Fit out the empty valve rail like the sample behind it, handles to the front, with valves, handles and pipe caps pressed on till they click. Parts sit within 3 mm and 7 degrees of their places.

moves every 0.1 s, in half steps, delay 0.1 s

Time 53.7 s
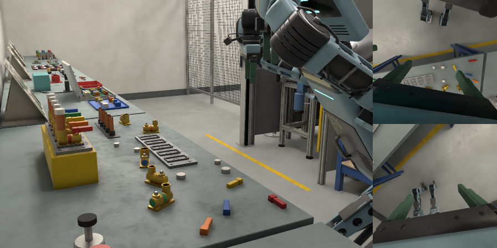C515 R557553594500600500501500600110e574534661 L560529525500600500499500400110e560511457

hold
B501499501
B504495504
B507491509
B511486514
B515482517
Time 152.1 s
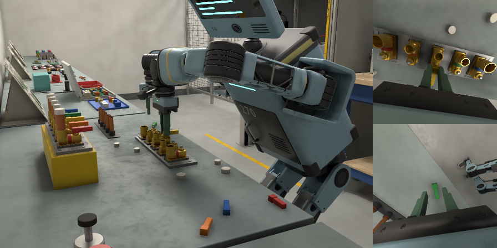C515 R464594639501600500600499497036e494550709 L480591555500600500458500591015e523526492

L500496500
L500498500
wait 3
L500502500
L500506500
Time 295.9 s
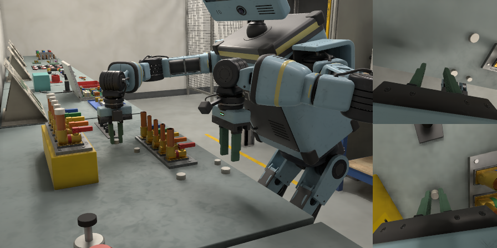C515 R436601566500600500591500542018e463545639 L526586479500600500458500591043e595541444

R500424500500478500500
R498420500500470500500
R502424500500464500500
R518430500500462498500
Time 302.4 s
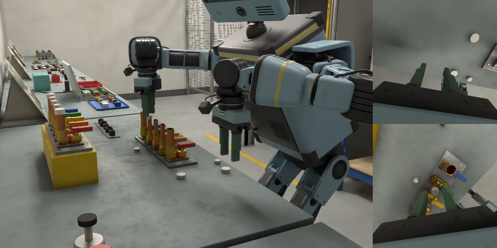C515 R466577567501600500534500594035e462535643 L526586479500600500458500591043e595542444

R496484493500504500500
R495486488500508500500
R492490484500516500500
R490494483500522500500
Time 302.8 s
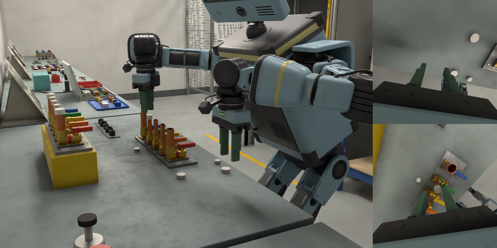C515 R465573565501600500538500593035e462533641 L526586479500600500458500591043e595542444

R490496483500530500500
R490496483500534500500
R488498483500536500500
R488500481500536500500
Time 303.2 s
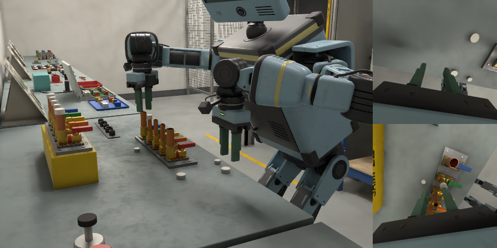C515 R462572561501600500558500581035e463532637 L526586479500600500458500591043e595542444

R488502481500538500500
R490502483500538502500
R490502483500536502500
R490502481500536500500
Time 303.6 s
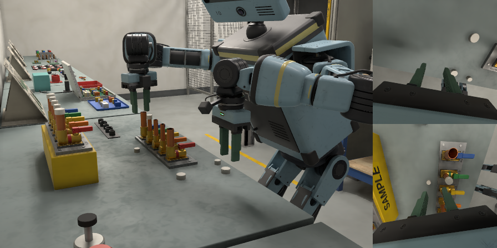C515 R460573557500600500579500562035e463532633 L526586479500600500458500591043e595542444

R490504481500536500500
R490508483500536500500
R489510485500538500500
R493512486500538500500
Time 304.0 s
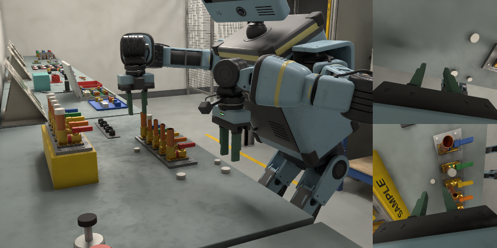C515 R458574553501600500593499537035e464532630 L526586479500600500458500591043e595542444

R495516488500536500500
R494518492500536500500
R495520495500536500500
R497520495500536500500
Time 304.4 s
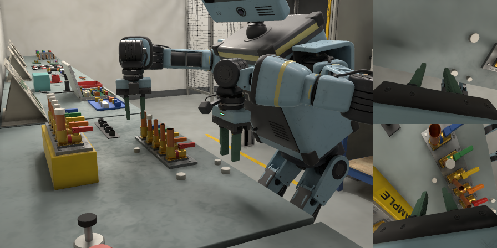C515 R456577551501600500600499510035e464533627 L526586479500600500458500591043e595542444

R499520498500536500500e500502500
R500520498500536500500
R500520500500536500500
R500522500500538500500
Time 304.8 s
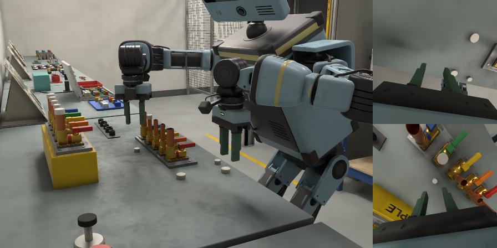C515 R456582551501600500598499482035e464534627 L526586479499600500458500591043e595542444

R500520500500538500500
R502520500500536500500
R500522500500536500500
R500522500500536500500
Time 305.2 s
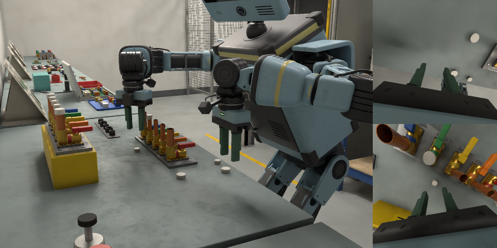C515 R456586551501600500589499455035e464537627 L526586479500600500458500591043e595542444

R500520500500536500500
R500518500500538500500
R500516500500538500500
R500514500500536500500
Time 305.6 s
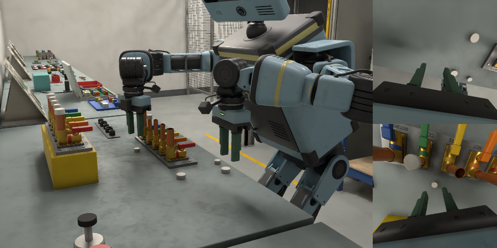C515 R456591550501600499573499432035e464539627 L526586479500600500458500591043e595542444

R500514500500536500500
R500512500502536500500
R500508500502530500500
R500504500500524500500
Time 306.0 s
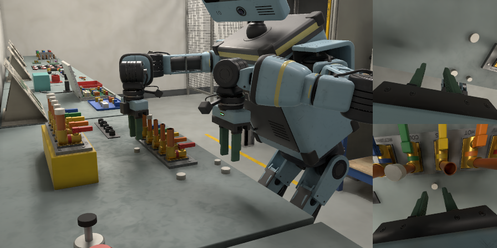C515 R456593550501600500552500415035e464541627 L526586479500600500458500591043e595542444

R500504500500518500500
R500502500500510500500
R500500500500504500500
hold
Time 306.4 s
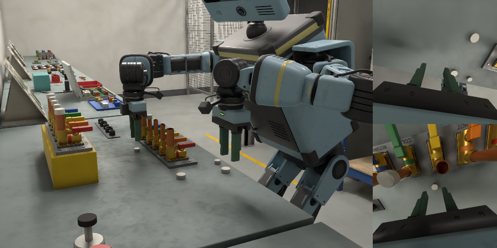C515 R456594551501600500542500409035e464541627 L526586479500600500458500591043e595542444

hold
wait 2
R500504500
R500508500
R500512500
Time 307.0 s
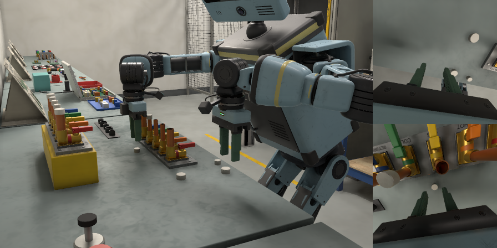C515 R456594550501600500542500409035e464541627 L526586479499600500458500591043e595542444

R500512500
R500512500
R500510500500500500503
R500512500
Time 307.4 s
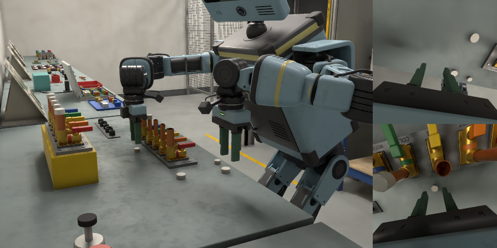C515 R456597551501600500542500409035e464543627 L526586479500600500458500591043e595542444

R502512500500500500496
R502512500
R500510500
R500512500
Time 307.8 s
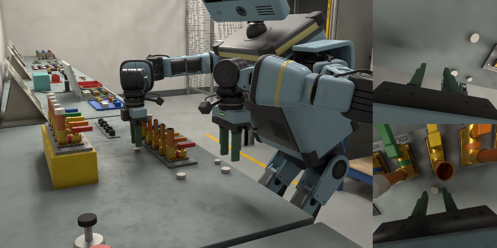C515 R457599551501600500542500409034e464544627 L526586479500600500458500591043e595542444

R500512500
R500512500
R500512500500500502500
R500512500
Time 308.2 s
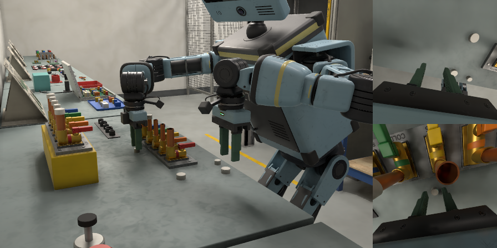C515 R456602551501600500542500409034e464545627 L526586479500600500458500591043e595542444

R500510500
R500510500
R500510500
R500506500
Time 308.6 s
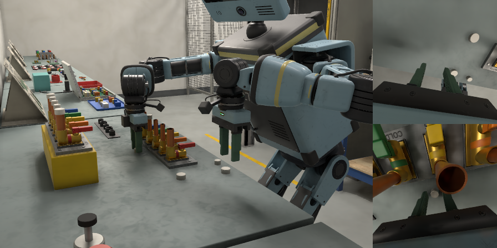C515 R456605551500600500542500409034e464546627 L526586479499600500458500591043e595542444

R500502500
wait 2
R500500500500500500496
hold
R500500500500500500496
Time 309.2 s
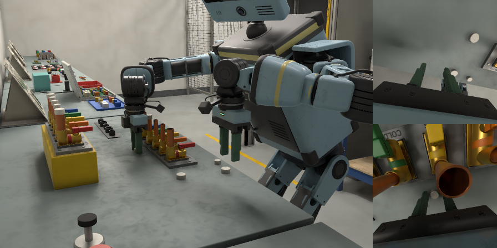C515 R456605551500600500542500409033e464547627 L526586479499600500458500591043e595542444

R500500500500500500496
hold
R500500500500500500496
hold
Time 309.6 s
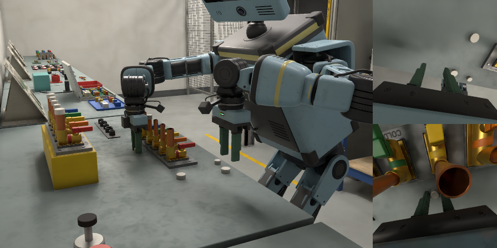C515 R456605551500600500542500409022e464547627 L526586479500600500458500591043e595542444

R500500500500500500496
hold
R500500500500500500496
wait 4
R500488500e502486499 Le502490500
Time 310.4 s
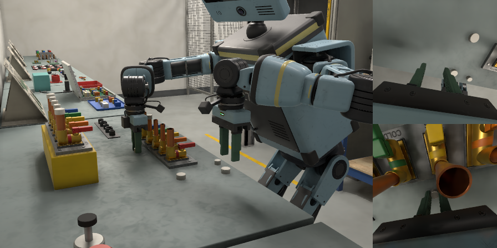C515 R456605551500600500542500409019e464547627 L526586479500600500458500591043e595542444

R500474500
R500452500
R502438500
R498420500
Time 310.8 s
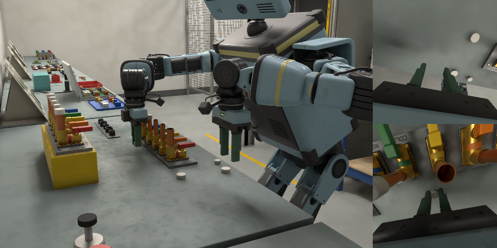C515 R456598551500600500542500409019e464543628 L526586479500600500458500591043e595540444

R500418500
R502418499
R509422498
R529434501
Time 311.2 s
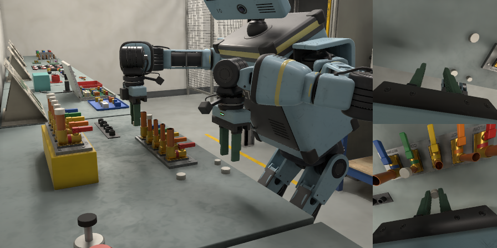C515 R457580550500600500542500409019e464535627 L526586479500600500458500591043e595540444

R552452505
R566476506
R567496504502500499500
R547512503
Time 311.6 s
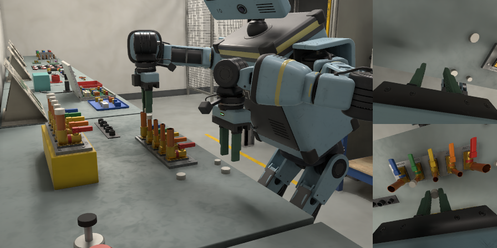C515 R468571551499600500542500409019e464529627 L526586479499600500458500591043e595540444

R522518501
R506512501
hold
R500500500
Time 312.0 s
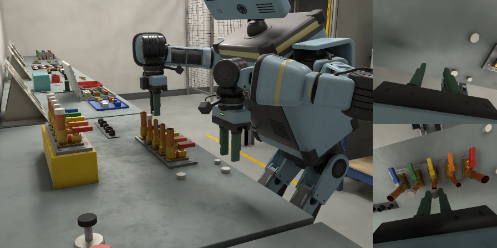C515 R473574552500600501542501409019e464531627 L526586479500600500458500591043e595540444

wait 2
R500502500
R500506502
R499510504
R500512502
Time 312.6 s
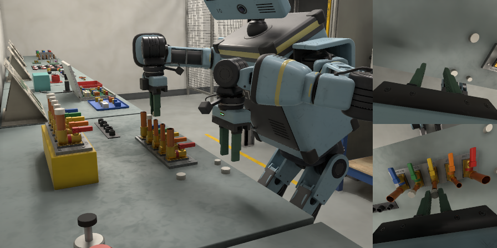C515 R473575552500600501542500409019e464531627 L526586479499600500458500591043e595540444

R500512500
R500510500
R500508500
R498508500
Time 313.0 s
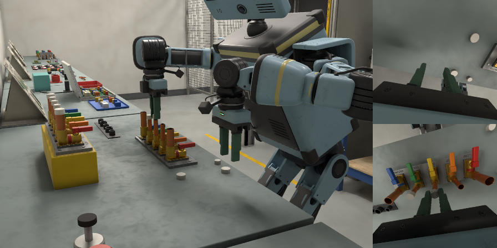C515 R473577552500600501542501409019e464532628 L526586479500600500458500591043e595540444

R498508500
R500508500
R500506500
R500506502
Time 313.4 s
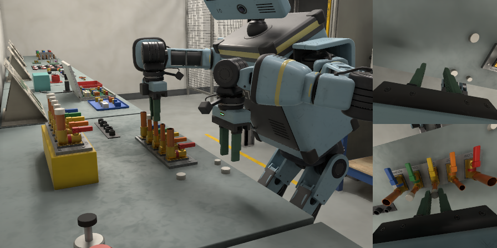C515 R473578552500600501542500409019e464533628 L526586479500600500458500591043e595540444

R500506502
hold
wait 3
R500502500
R500506500
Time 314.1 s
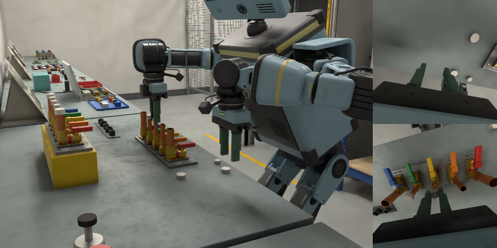C515 R473580552500600501542500409019e464534628 L526586479500600500458500591043e595540444

R500508500
R500508500
hold
hold
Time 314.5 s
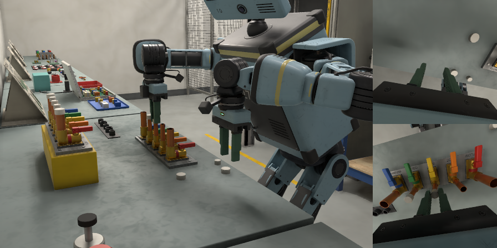C515 R473580552500600500542500409019e464534628 L526586479499600500458500591043e595540444

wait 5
R500508500
hold
hold
R500500500
R500500500500500500517
hold
hold
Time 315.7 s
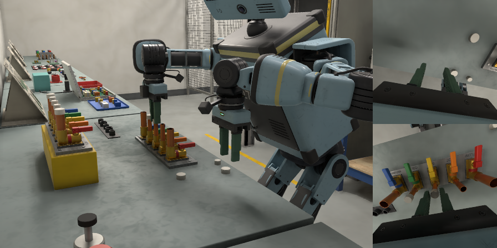C515 R473580552500600500542500409024e464534628 L526586479500600500458500591043e595540444

hold
R500498500
R500492500
R500482502
R499466504
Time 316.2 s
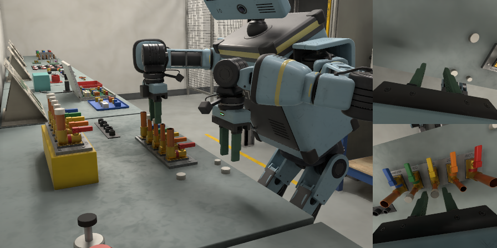C515 R473580552500600500542500409036e464534628 L526586479499600500458500591043e595540444

R499456514500500500505
R500464541500494500500
R499476572500488500500
R500488593500478498500
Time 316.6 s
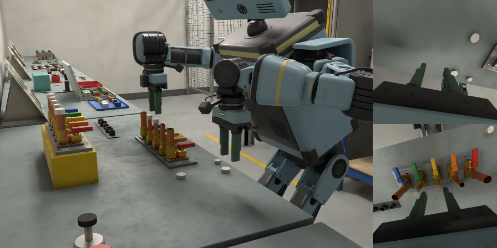C515 R473572556500600500544500410041e464530632 L526586479499600500458500591043e595540444

R500494601500468498500
R501498603500464500500
R501498603500462500504
R501498603502462499500
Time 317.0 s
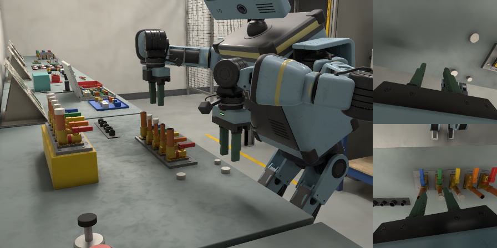C515 R473570578500600500562500421041e463531653 L526586479499600500458500591043e595540444

R500498603502462499504
R500498603500462500500e536502604
R501498603500462500500
R501498603502462499500
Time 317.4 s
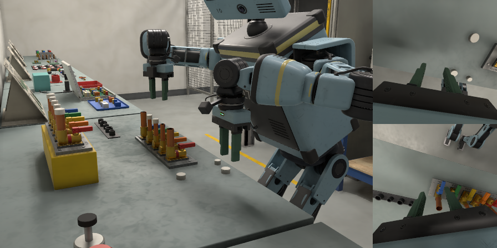C515 R473569597500600500579500439047e469533675 L526586479499600500458500591043e595540444

R500498603502462499504
R500496603500462500500
R501498605500462500500
R499498605500462498500
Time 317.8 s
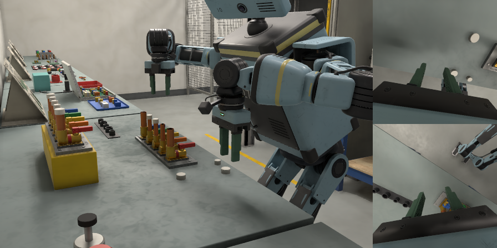C515 R473569623500600500595500468051e482534697 L526586479500600500458500591043e595540444

R498498602502460500504
R499498597502460500500
R501498589500462500500
R500498574500462500500e569502538
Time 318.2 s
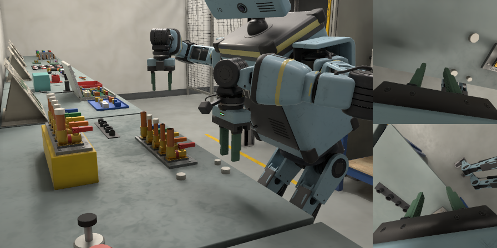C515 R473568645500600500600500497055e501534714 L526586479499600500458500591043e595540444

R500498558502464500505
R501498539502472499500
R498498524500482500500
R500502510500492500500
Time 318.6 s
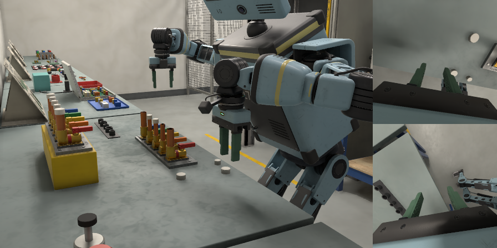C515 R473568658500600500598500522060e514534720 L526586479499600500458500591043e595541444

hold
R500500500
hold
hold
hold
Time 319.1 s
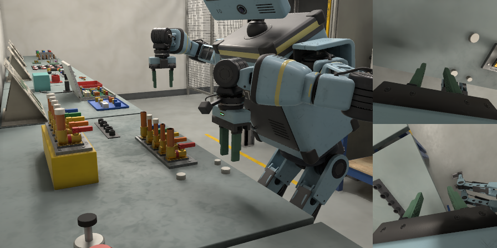C515 R473568660500600500597500525060e515534721 L526586479499600500458500591043e595541444

L484502506
L466502514
L443506523
L426508531
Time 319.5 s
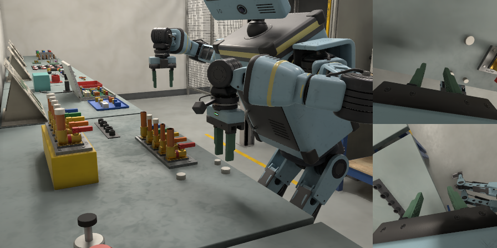C515 R473568660500600500597500525060e515534720 L521586481500600500458500591043e591541445

L419510536
L417508535
L418512533
L424516531500500500500e425502529
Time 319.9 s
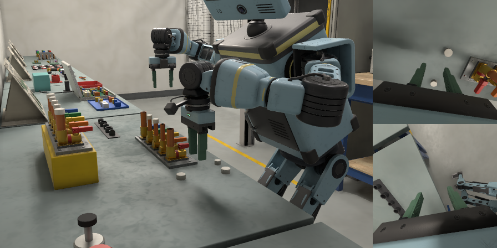C515 R473568660500600500597500525060e515534720 L503588488500600500458500591043e572544449

L450526521
L477530509
L496522501
L500508500
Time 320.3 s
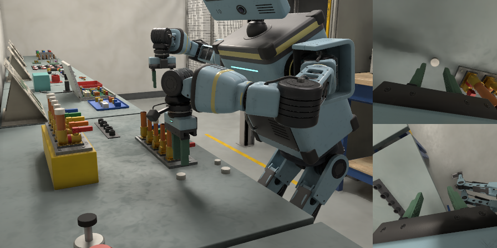C515 R473568660500600500597500525060e515534720 L494593492501600500458500591043e560545453

hold
hold
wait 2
L500520500500500500503
L500540500
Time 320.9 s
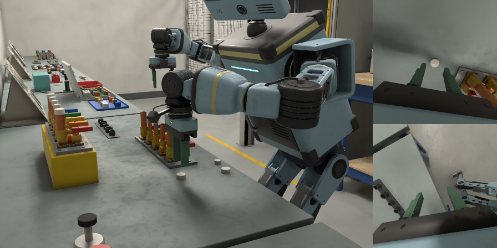C515 R473568660500600500597500525060e515534720 L494594492500600500458500591043e561546453

L500550500500500500496
L498546500
L500528500500500500495
L500508500
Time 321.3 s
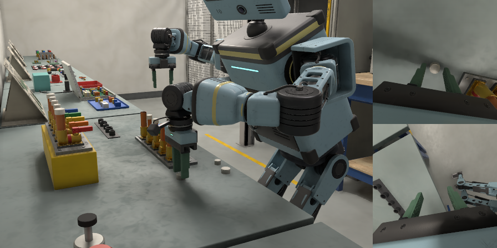C515 R473568660500600500597500525060e515534720 L494604492500600500458500591042e561550454

hold
L500498500500500502496
hold
L500500500500500500496
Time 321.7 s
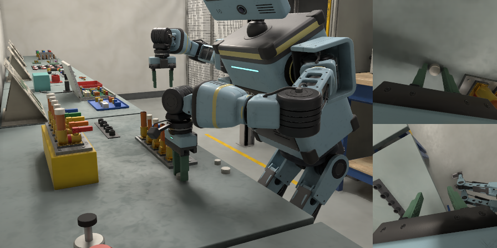C515 R473568660500600500597500525060e515534720 L494605492500600500458500591036e561551454

hold
L500500500500500500496
L500500500
L500500500500500500496
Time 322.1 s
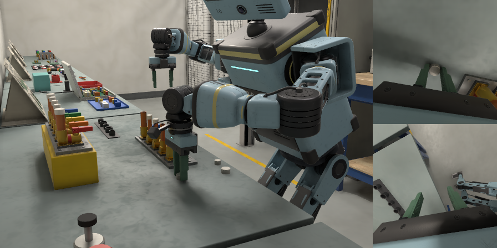C515 R473568660500600500597500525060e515534720 L494605492500600500458500591028e561551453

hold
L500500500500500500496
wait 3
L500492500
L500480500
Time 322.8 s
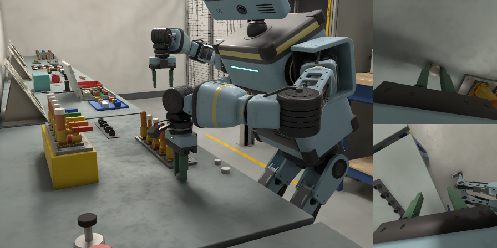C515 R473568660500600500597500525060e515534720 L494605492500600500458500591025e561551453

L500460502
L500444502
L500430500
L500420498
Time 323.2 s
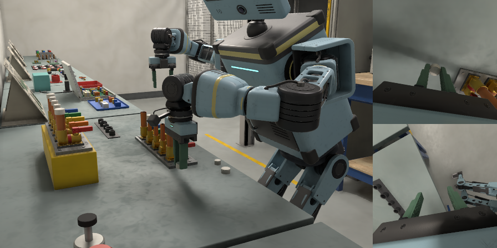C515 R473568660500600500597500525060e515534720 L494595492499600500458500591025e561547453

L500418500
L499420504e486458505
L495430521e479452511
L488442542e469448519
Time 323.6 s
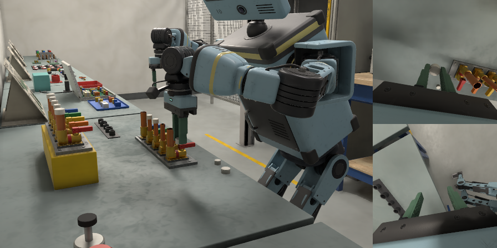C515 R473568660500600500597500525060e515534720 L494579493499600500458500591025e559539453

Re498504500 L483466562
L480488573500500498500
L479498579e445490538
L479500577
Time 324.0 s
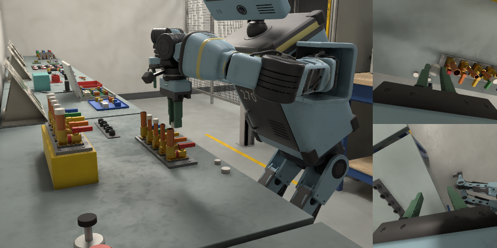C515 R473568660500600500597500525060e515535720 L490571507500600500458500591025e550533459

L480504571
L483506560
L491512537
L498516516
